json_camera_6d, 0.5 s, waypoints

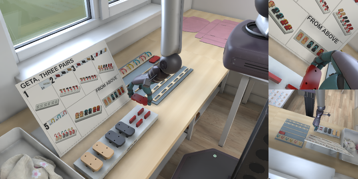R 25 37 945, 0 79 62, -80 -37 47, 75, tips 15 2 124, 24 92 125, 6 92 125, -10 43 56, -22 42 51. Base. Camera 703, 0 -79 -61
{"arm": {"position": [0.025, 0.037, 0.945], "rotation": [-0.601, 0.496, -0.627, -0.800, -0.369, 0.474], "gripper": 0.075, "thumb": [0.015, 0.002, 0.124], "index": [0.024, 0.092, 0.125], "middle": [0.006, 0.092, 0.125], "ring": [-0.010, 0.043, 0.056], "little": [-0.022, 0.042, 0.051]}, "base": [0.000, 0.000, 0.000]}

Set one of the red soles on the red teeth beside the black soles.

{"arm": {"position": [0.006, 0.100, 0.904], "rotation": [-0.600, 0.503, -0.622, -0.800, -0.372, 0.470], "gripper": 0.061, "thumb": [0.015, 0.017, 0.124], "index": [0.023, 0.085, 0.126], "middle": [0.006, 0.085, 0.125], "ring": [-0.010, 0.043, 0.056], "little": [-0.022, 0.042, 0.051]}, "base": [0.000, 0.000, 0.000]}
